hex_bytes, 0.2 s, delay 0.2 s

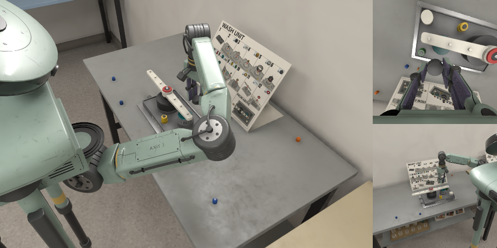R 35 673 846, 1 100 0, -69 0 72, 34. Base. Camera 824, 0 69 72, 100 0 0

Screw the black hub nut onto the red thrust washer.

8059C476080780263AC02800800800
